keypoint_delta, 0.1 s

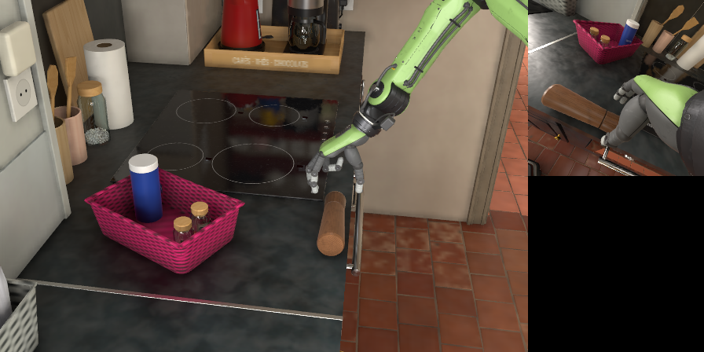R 159 688 1131, 3 98 -21, -99 6 15, 79, tips 15 0 124, 24 94 125, 6 94 125, -10 40 66. Camera 764, 0 51 86, 100 0 0

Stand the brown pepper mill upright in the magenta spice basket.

R501513500495500501504500500t500500500i500500500m500500500r500500500
